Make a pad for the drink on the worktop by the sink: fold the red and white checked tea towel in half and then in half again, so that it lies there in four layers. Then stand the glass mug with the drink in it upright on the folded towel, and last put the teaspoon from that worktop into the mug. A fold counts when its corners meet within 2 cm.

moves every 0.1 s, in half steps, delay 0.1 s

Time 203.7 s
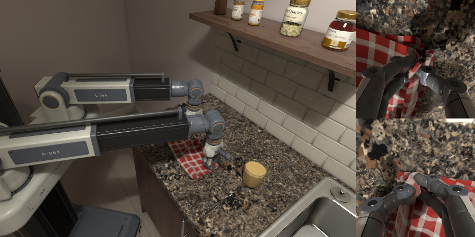C538 R540683403510599507425512434000t500493646i512505646m488504647e509620391 L519676443500600500581500559000t500505647i512493648m488494648e494614441

L494488499
L494482499
L494478499
L494480499
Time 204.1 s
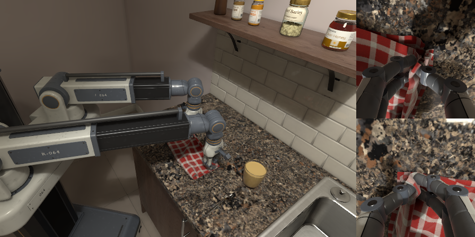C538 R539683403510599507425512434000t500493646i512505646m488504647e509620391 L518674443500600500581500559000t500505647i512493648m488494648e493612441

L496486500
hold
hold
hold
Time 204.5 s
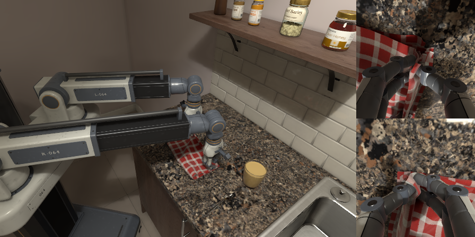C538 R539683403510599507425512434000t500493646i512505646m488504647e509620391 L518672442500600500581500559000t500505647i512493648m488494648e493611441

hold
L504498505
L512502511
L514506512
L510508510
L505512507
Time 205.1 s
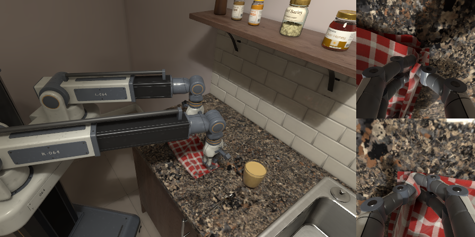C538 R539683403510599507425512434000t500493646i512505646m488504647e509620391 L521673444500600500581500559000t500505647i512493648m488494648e496612443

L498514504
L494514499
L492512498
L494506499
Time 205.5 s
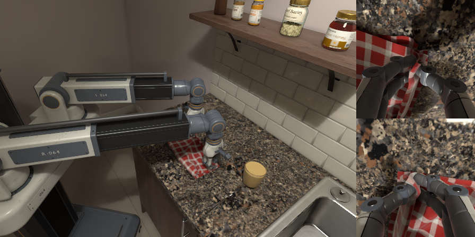C538 R540683403510599507425512434000t500493646i512505646m488504647e509620391 L521677444500600500581500559000t500505647i512493648m488494648e495615443

hold
hold
L496502498
L495506497
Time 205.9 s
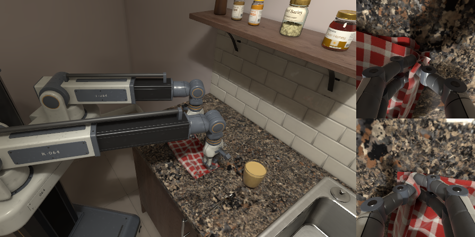C538 R540683403510599507425512434000t500493646i512505646m488504647e509620391 L520678444500600500581500559000t500505647i512493648m488494648e495616443

L495506497
L495504497
L496502498
hold
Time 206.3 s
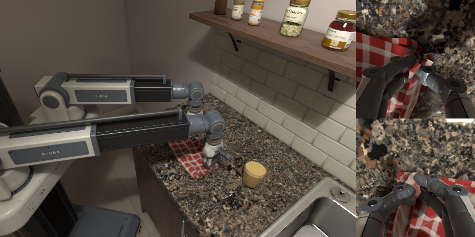C538 R540683403510599507425512434000t500493646i512505646m488504647e509620391 L520680444500600500581500559000t500505647i512493648m488494648e494617442

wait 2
L499496502t500486493i500511495m500510495
L503498504t500495496i500504497m500503497
L504498505t500508498i500493498m500492498
L504500505t500516499i500488499m500487499
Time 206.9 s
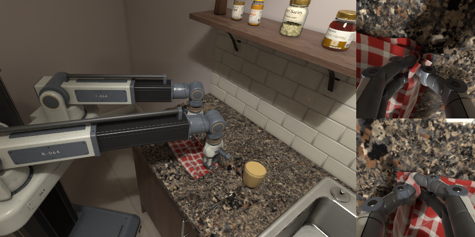C538 R540683403510599507425512434000t500493646i512505646m488504647e509620391 L520680444500600500581500559000t500506646i512492647m488493647e495617443

L503498504t500517500i500486500m500486500
L504498502t500511500i500491500
L504498502t500504500i500496500m500496500
L505498503
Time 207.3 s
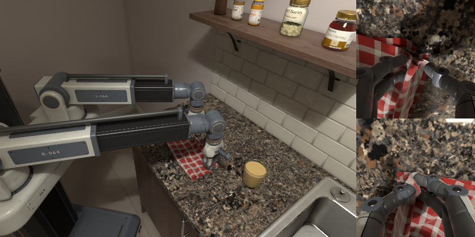C538 R540683402510599507425512434000t500493646i512505646m488504647e509620391 L522680445500600500581500559024t500521645i512480646m488480647e496618443

L504496505
L503496504
hold
L498494499
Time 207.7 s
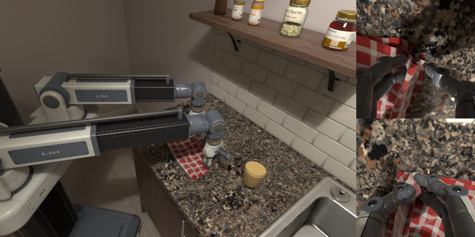C538 R540683403510599507425512434000t500493646i512505646m488504647e509620391 L523680446500600500581500559024t500522646i512480646m488480646e497618444

L498484499
L498472499
L498464499
L498462499
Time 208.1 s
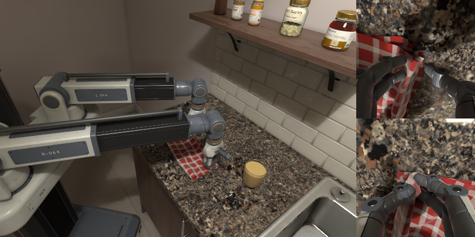C538 R540683403510599507425512434000t500493646i512505646m488504647e509620391 L523675446500600500581500559024t500521646i512480646m488480646e498614444

L498468499
L496480498
L496490498
L498494499
